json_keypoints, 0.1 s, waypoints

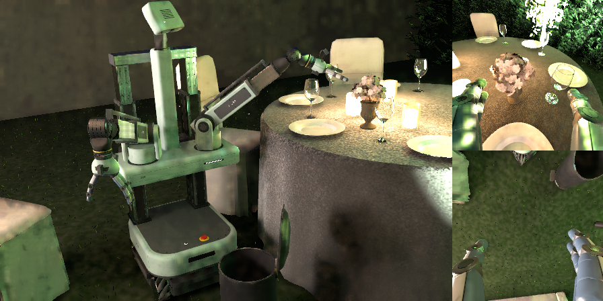R 618 -437 790, 0 0 -100, 58 81 0, 126, tips 0 -75 146, 12 74 147, -12 74 147. L 400 710 1024, 43 79 -43, 88 -48 0, 126, tips 0 75 146, 12 -74 147, -12 -74 147. Camera 1989 -645 1430, -85 40 -35, 44 90 -5
{"right": {"points": [618.0, -436.5, 909.8, 575.8, -496.0, 789.8, 660.9, -377.2, 789.9], "thumb": [0.0, -74.9, 145.6], "index": [11.5, 73.6, 146.7], "middle": [-11.5, 73.6, 146.7]}, "left": {"points": [347.9, 615.6, 1075.7, 463.7, 675.5, 1023.5, 335.5, 745.5, 1023.7], "thumb": [0.0, 75.0, 145.5], "index": [11.5, -74.1, 146.8], "middle": [-11.5, -74.3, 146.8]}}

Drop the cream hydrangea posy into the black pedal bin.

{"right": {"points": [618.0, -437.2, 909.9, 575.8, -496.7, 789.9, 660.8, -377.9, 790.0]}, "left": {"points": [319.6, 670.6, 1070.8, 435.1, 731.7, 1019.4, 306.3, 800.7, 1019.4], "thumb": [0.0, 74.9, 145.6], "index": [11.5, -74.0, 146.8], "middle": [-11.5, -74.2, 146.9]}}
